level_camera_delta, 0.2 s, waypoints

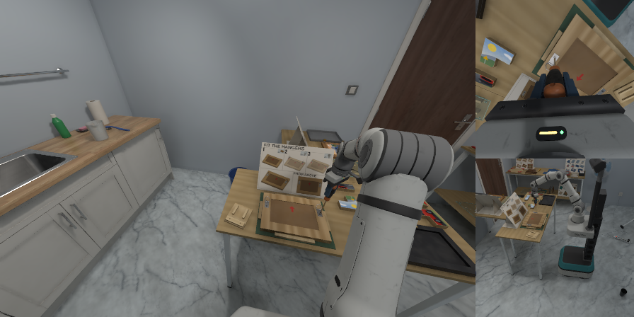R 431 540 530, -1 100 1, -88 0 -48, 32. Base. Camera 1531, 0 55 83, 100 0 0

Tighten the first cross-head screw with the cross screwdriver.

R500502500500500500468 B500500500
